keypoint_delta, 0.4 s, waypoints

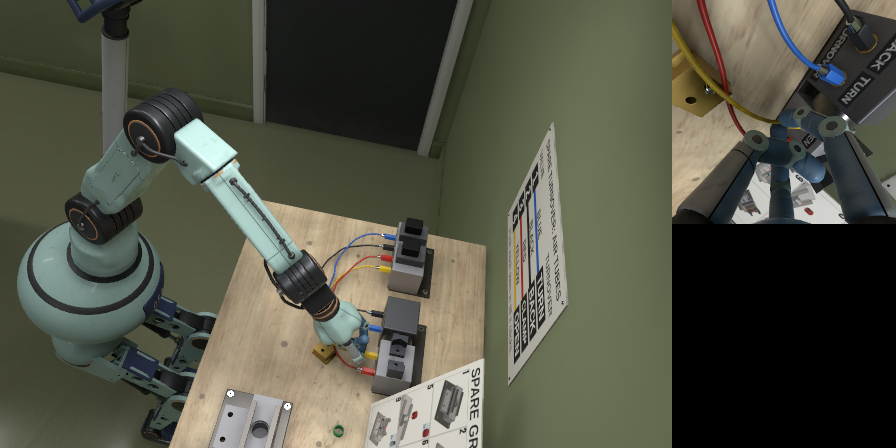R 154 1086 585, 53 84 -11, 82 -55 -16, 14, tips 0 28 100, 8 -2 144, -8 -2 144. Camera 1137, 7 76 64, 100 -10 0

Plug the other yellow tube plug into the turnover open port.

R496502500503497500496502502t500500502i485498492m514498493
